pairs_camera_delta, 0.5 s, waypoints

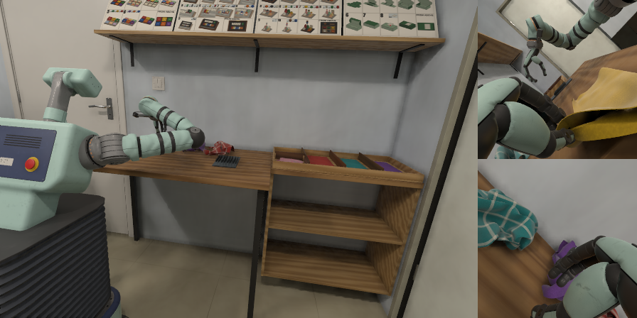R -416 -144 1253, -2 87 50, 16 -49 86, 33, tips 13 16 105, 18 62 105, 3 62 105. L -843 -85 1291, 51 85 10, -83 46 31, 0, tips 14 -34 104, 18 -46 105, 3 -46 105. Base. Camera 1158, 6 -96 -27

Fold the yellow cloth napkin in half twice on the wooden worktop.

R: position x=+0 y=+0 z=+0 grip=-1 thumb thumb_x=+0 thumb_y=+0 thumb_z=+0 index index_x=+0 index_y=+0 index_z=+0 middle middle_x=+0 middle_y=+0 middle_z=+0 | L: position x=+22 y=-25 z=-11 rotation rx=+2.3 ry=-2.4 rz=+9.6 thumb thumb_x=+1 thumb_y=-16 thumb_z=-8 index index_x=-1 index_y=+13 index_z=-6 middle middle_x=+1 middle_y=+5 middle_z=-2 | base forward=+0 left=+0 turn_left=+0.0
